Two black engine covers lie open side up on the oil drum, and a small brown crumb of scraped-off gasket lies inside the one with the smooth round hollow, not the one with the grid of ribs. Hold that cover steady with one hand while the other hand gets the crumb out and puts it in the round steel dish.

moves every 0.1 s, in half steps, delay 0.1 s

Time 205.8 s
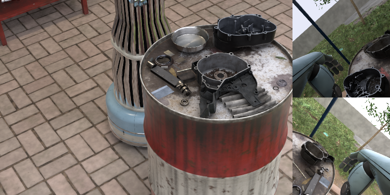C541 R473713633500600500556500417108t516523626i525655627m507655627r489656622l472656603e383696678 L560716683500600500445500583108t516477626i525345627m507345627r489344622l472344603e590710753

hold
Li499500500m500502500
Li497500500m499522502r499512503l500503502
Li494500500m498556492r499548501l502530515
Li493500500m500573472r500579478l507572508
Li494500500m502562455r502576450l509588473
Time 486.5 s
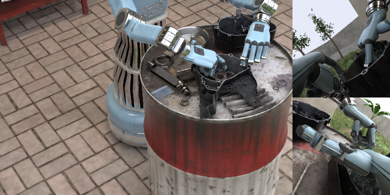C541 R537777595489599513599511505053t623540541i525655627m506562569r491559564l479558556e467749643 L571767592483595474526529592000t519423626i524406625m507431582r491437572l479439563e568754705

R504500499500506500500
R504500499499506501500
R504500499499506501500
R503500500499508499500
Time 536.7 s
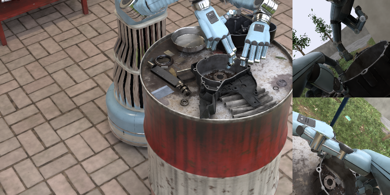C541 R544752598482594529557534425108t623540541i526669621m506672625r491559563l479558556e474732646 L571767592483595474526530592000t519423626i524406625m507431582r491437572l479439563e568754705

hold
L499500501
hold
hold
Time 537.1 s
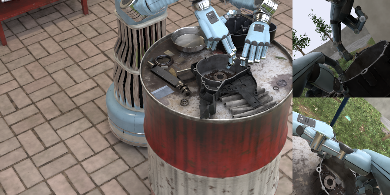C541 R544752598482594529557534425108t623540541i526669621m506672625r491559563l479558556e474732646 L571767593483595474526529592000t519423626i524406625m507431582r491437572l479439563e568754705

hold
hold
L500500500
hold
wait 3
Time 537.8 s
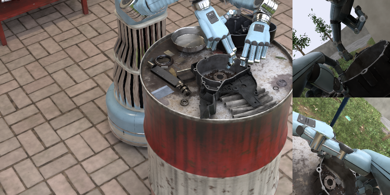C541 R544752598482594529557534425108t623540541i526669621m506672625r491559563l479558556e474732646 L571767592483595474526529592000t519423626i524406625m507431582r491437572l479439563e568754705

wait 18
L500502500
hold
L499504501
hold
L501506501
hold
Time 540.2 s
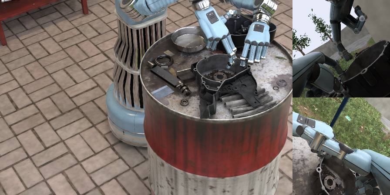C541 R544752598482594529557534425108t623540541i526669621m506672625r491559563l479558556e474732646 L571767593483595474526530592000t519422626i524406625m507431582r491437572l479439563e568755705

hold
hold
L499504501
hold
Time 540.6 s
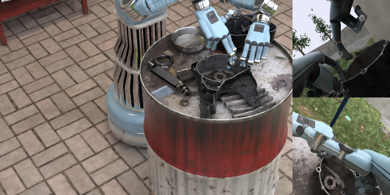C541 R544752598482594529557534425108t623540541i526669621m506672625r491559563l479558556e474732646 L571767593483595474526530592000t519422626i524406625m507431582r491437572l479439563e568755705

L500504500
hold
hold
hold
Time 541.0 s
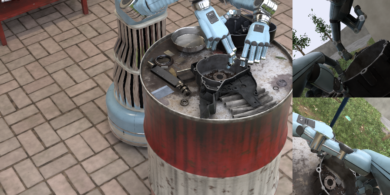C541 R544752598482594529557534425108t623540541i526669621m506672625r491559563l479558556e474732646 L571767593483595474526530592000t519422626i524406625m507431582r491437572l479439563e568755705

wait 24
L500500500
L500498500
L500496500
L501494501
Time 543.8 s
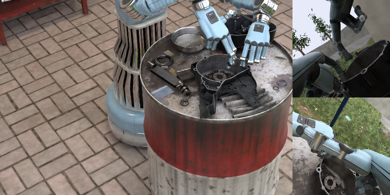C541 R544752598482594529557534425108t623540541i526669621m506672625r491559563l479558556e474732646 L571767592483595474526529592000t519422626i524406625m507431582r491437572l479439563e568754705

hold
hold
hold
L500496500
hold
